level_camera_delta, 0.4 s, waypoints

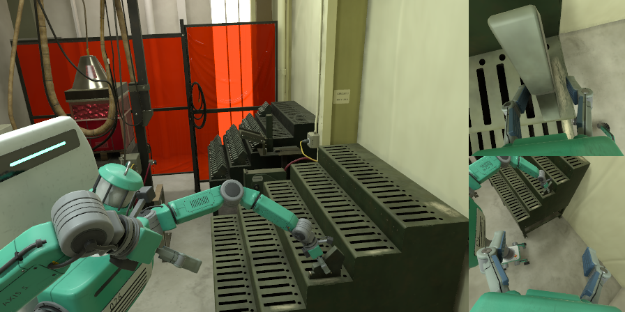R -137 395 565, 44 68 59, 79 3 -62, 116. L 353 980 1263, 47 88 4, 9 0 -100, 64. Base. Camera 2025, -2 33 94, 100 5 0

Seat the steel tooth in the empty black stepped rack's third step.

R500500500 L453438495500500504500 B500500500
